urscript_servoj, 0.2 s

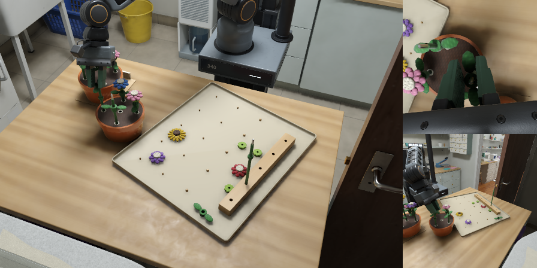R joints 29 39 68 26 54 122, 637 -244 187, 48 14 -87, 29 -96 0, 18. Torso joints 509. Base. Camera 1383 331 898, -66 -23 -71, -34 94 2
servoj([0.5068, 0.6793, 1.1901, 0.4565, 0.9390, 2.1346])
rq_move(206)
set_torso([0.509])
set_base([0.000, 0.000, 0.0000])

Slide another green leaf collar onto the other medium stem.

servoj([0.5073, 0.6809, 1.1932, 0.4581, 0.9357, 2.1316])
rq_move(221)
set_base([0.000, 0.000, -0.0001])
